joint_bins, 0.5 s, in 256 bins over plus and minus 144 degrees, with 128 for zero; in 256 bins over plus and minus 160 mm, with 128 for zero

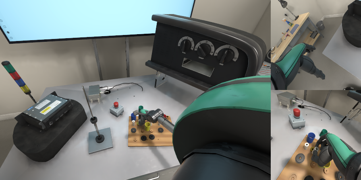R joints -12 26 8 89 18 -41 43, 424 -420 816, 19 24 -95, 77 -64 0, 5, tips 18 32 106, 19 60 108, 6 44 65, -10 41 58, -22 41 52. L joints 6 14 -5 119 -9 -96 39, 449 280 1018, -1 0 -100, -82 -57 1, 96, tips 15 12 123, 21 -106 124, 4 -106 125, -13 -107 122, -28 -104 102. Torso joints 415. Base. Head -42 38. Camera 67 -58 1487, 58 -53 -62, -67 -74 0

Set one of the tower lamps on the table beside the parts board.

144 134 111 114 150 132 105 0 128 128 128 128 128 128 128 128 128 128 128 128 128 128 128 128 128 128 128 128 128 128 255 128 128 128 128 128 128 128 128 128 128 128 128 128 128 128 128 128 128 128 128 128
